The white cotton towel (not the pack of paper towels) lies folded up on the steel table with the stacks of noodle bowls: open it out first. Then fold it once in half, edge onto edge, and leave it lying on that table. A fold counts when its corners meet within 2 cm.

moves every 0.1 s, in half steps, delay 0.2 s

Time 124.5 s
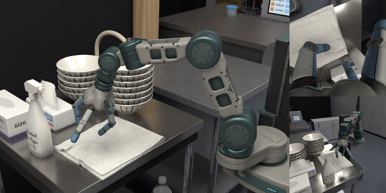C525 R456654521469595507410468529072t500454657i624500638m500545658r376500638e542579499

R598464460500482482500
R597468462500482482500
R599470462498482481500
R592474463500480482500
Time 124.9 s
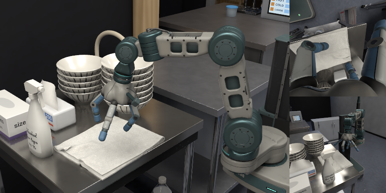C525 R476647512479598503404479517080t500451657i624500638m500549658r376500638e557574492

R559486476500486487500
R522496491
hold
R500500500
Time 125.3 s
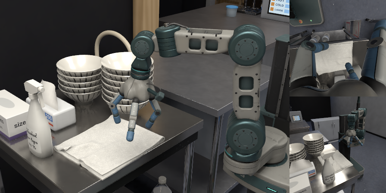C525 R492642506488599501401488507080t500451657i624500638m500549657r376500638e569572487

hold
hold
hold
hold
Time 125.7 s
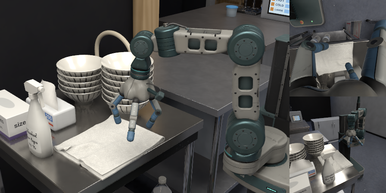C525 R492642506489599501401489507080t500451657i624500638m500549657r376500638e569572487

hold
hold
hold
hold
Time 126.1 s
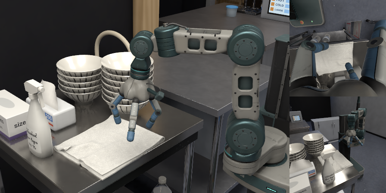C525 R492642506489599501401489507080t500451657i624500638m500549658r376500638e568572487

hold
hold
hold
hold
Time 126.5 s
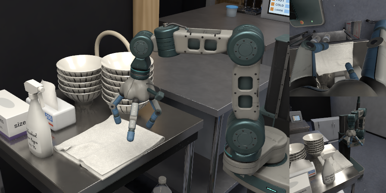C525 R492642506489599501401489507080t500451657i624500638m500549658r376500638e568572487

hold
hold
hold
